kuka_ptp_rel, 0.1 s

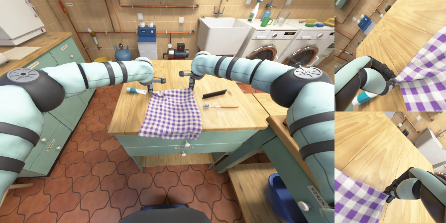R joints 106 43 -96 60 98 -68 78, 729 -172 842, -10 2 -99, 97 -21 -10, 0, tips 11 50 100, 17 37 104, 4 34 103. L joints 109 34 -95 65 93 -69 87, 701 57 840, -6 0 -100, -100 -8 6, 0, tips 11 -40 101, 19 -49 105, 4 -50 104. Torso joints 142. Base. Head -3 34. Camera 221 -5 1244, 64 -4 -76, -5 -100 1

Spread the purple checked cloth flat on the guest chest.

R: PTP_REL {A1 -0.18, A2 -0.80, A3 0.18, A4 -1.45, A5 0.21, A6 -0.05, A7 -0.48}
L: GRIP(0.4)
